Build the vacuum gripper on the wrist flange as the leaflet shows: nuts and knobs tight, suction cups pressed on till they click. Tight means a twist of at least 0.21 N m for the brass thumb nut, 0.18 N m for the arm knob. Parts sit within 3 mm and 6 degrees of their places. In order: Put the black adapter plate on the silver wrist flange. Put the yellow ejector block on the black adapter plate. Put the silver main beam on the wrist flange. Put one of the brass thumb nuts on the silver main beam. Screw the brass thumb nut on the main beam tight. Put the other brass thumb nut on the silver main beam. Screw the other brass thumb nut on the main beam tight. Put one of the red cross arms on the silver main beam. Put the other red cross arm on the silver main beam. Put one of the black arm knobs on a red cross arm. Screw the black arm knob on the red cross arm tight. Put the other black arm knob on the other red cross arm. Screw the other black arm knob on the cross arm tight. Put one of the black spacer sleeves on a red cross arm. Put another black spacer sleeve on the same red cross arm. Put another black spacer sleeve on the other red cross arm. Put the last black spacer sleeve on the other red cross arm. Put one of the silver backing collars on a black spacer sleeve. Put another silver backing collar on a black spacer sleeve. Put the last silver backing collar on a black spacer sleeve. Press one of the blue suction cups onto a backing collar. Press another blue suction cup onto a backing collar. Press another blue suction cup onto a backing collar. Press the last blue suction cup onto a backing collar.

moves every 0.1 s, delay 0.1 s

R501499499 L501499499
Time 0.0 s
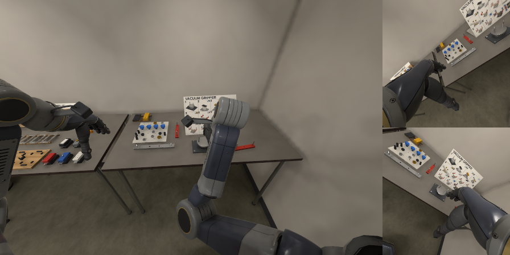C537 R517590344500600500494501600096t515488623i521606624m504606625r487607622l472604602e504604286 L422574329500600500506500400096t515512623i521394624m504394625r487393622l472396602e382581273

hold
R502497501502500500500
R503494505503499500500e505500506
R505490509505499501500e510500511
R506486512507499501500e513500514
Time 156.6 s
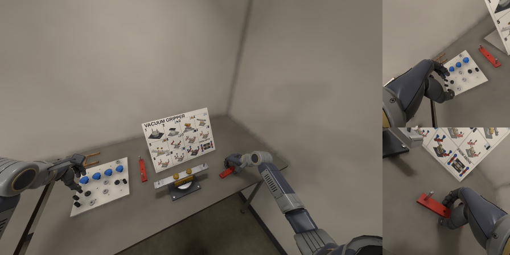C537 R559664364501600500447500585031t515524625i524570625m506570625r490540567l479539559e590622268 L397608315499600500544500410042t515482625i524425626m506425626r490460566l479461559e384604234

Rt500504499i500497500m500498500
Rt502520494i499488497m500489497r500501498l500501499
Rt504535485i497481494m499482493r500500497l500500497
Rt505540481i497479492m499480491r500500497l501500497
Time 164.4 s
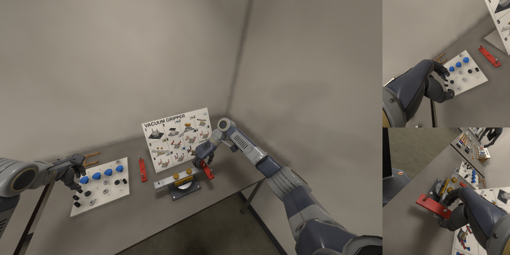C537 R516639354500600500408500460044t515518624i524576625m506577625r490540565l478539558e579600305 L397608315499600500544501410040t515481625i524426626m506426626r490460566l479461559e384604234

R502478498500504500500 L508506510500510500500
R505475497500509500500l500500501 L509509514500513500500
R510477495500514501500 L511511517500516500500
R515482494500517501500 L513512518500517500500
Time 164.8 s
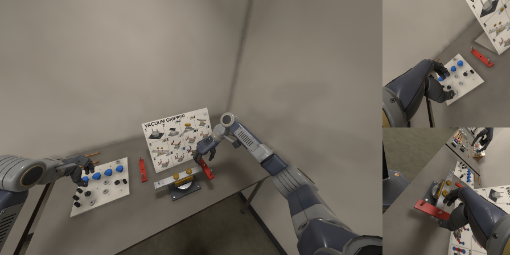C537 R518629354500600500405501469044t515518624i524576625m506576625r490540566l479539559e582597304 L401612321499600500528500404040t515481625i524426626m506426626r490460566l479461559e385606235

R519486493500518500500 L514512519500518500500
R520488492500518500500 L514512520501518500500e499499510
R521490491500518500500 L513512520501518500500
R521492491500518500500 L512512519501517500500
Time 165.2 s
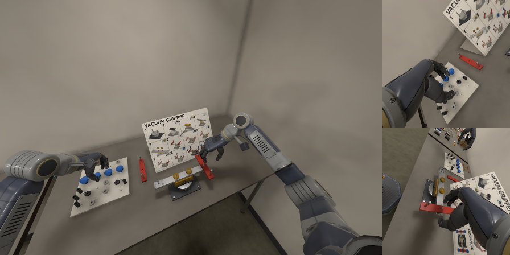C537 R525623351500600501400500496044t515518624i524576625m506576625r490540566l479539559e590600297 L406618330499600500501500400040t515481625i524426626m506426626r490460566l479461559e385606239

R521493491500518500500e517506479 L512512519500517500500
R522493491500518500500 L513512519500518500500
R522493491500518500500 L514511520501518500500
R522494491500519500500 L514512520501518500500
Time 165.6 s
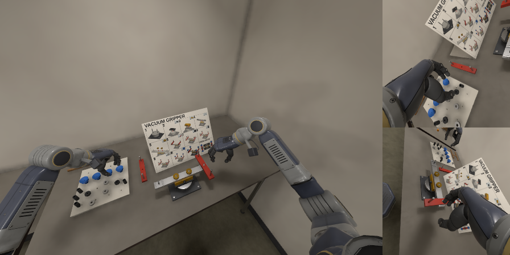C537 R535621347500600501403500524044t515518624i524576625m506576625r490540566l479539559e597604288 L412624339499600500474499404040t515481625i524426626m506426626r490460566l479461559e385605246

R522494490499519500500 L513512520501518500500
R522494490499518500500 L512512520501517500500
R522495491500518500500 L512512520500517500500
R522496492500518500500 L512512519500518500500
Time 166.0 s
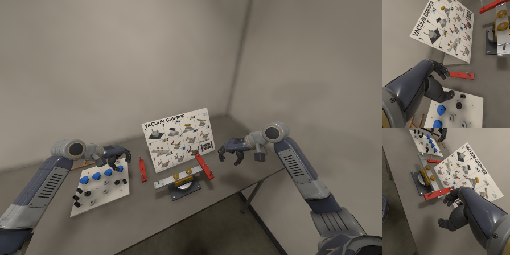C537 R544618344500600500414500551044t515518624i524576625m506576625r490540566l479539559e601608278 L417629348499600500449500414040t515481625i524426626m506426626r490460566l479461559e386604255

R522496491500518499500 L511513518501518500500e504493524
R521495491500518499500e507502483 L511514518501517500500e505493524
R522494491500518500500 L511515517500517500500
R523494491500518500500 L511516516500518500500
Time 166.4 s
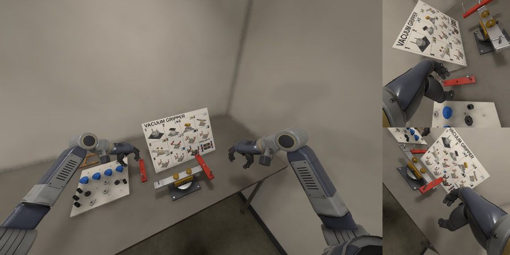C537 R554616340500600500431500573044t515518624i524576625m506576625r490540566l479539559e604610269 L422635357500600500428500431040t515481625i524426626m506426626r490460566l479461559e388601266

R523494491500518500500 L509517514501517500500
R522494491500518500500 L508517512501516500500
R522494490499518500500 L506516509500514500500
R521494490500518500500 L504514506500511500500
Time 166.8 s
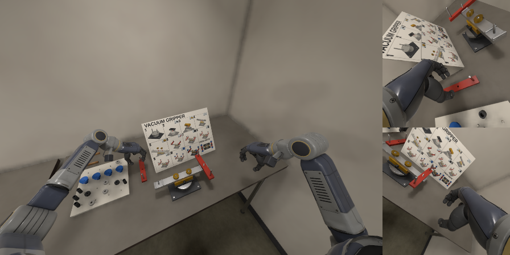C537 R564614337500600500454500589044t515518624i524576625m506576625r490540566l479539559e605612262 L426643363500600500412500452040t515481625i524426626m506426626r490460566l479461559e393600276

R521495491500518499500 L502512502501507500500
R521495491500518499500 L500509499501504500500
R521494490500518500500e503498492 L499505499
R520493491500518500500e504497494 L500502499
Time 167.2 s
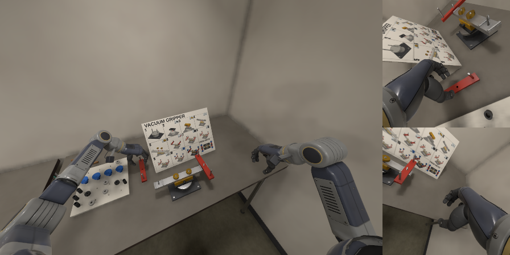C537 R573612333500600500481500598044t515518624i524576625m506576625r490540566l479539559e605613257 L427648364500600501408500461040t515481625i524426626m506426626r490460566l479461559e396600281

R520494491499518500500e504497496
R521495491500519500500e502498495
R521495492500518499500 L500499499
R520495492500517499500
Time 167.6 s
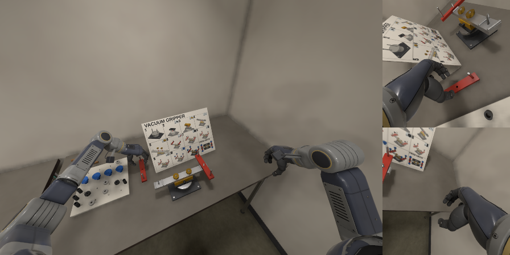C537 R583609329500600500509500600044t515518624i524576625m506576625r490540566l479539559e606613254 L427649364500600501408500460040t515481625i524426626m506426626r490460566l479461559e396600281

R517495493500515500500
R514497494500512500500
R511498495500509500500
R508498496500506500500
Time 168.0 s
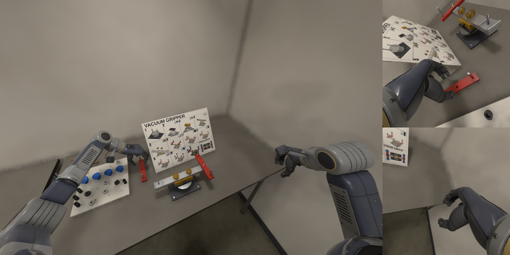C537 R590608327500600500530500595044t515518624i524576625m506576625r490540566l479539559e606612253 L427649365500600501408500460040t515481625i524426626m506426626r490460566l479461559e396600281

hold
hold
hold
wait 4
L500506499
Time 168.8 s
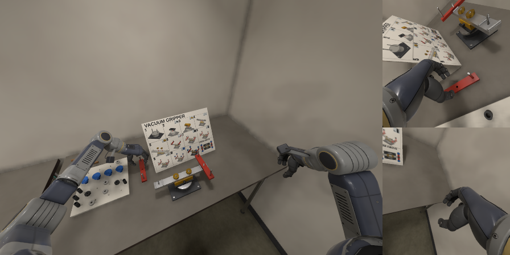C537 R591607326500600500533500594044t515518624i524576625m506576625r490540566l479539559e607612252 L427649364500600501408500460040t515481625i524426626m506426626r490460566l479461559e396600281

L500513499
L500517499
L499518499
L499518499e503502502
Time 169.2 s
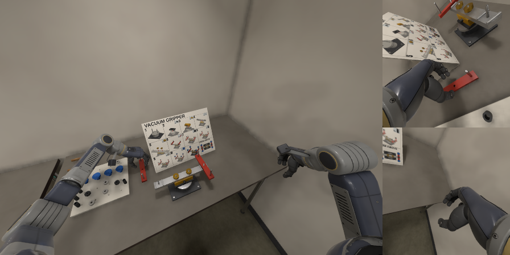C537 R591607326500600500533500594044t515518624i524576625m506576625r490540566l479539559e607612252 L427655365500600501408500460040t515481625i524426626m506426626r490460566l479461559e398602281

L500517499
L500515499
L500513498
L500509499500500500500
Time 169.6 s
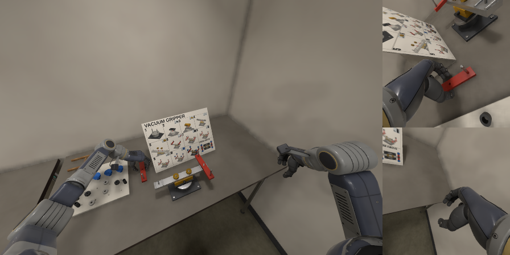C537 R591607326500600500533500594044t515518624i524576625m506576625r490540566l479539559e607612252 L427662364500600501408500460040t515481625i524426626m506426626r490460566l479461559e399603281

L501507499
hold
L500501499
hold
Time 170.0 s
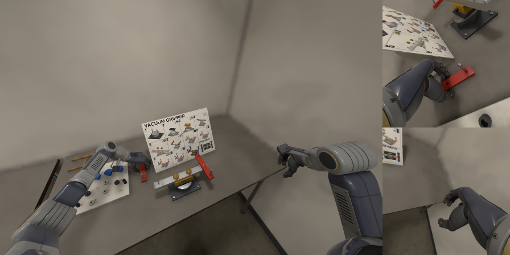C537 R591607326500600500533500594044t515518624i524576625m506576625r490540566l479539559e607612253 L427665365500600501408500461040t515481625i524426626m506426626r490460566l479461559e401604281

hold
Lt500491500i500509500m500509500
Lt500492499i499505499m500504499
Lt502475493i498513497m500512496r500500497l500500498
Lt504462484i497519494m499518492l500500497
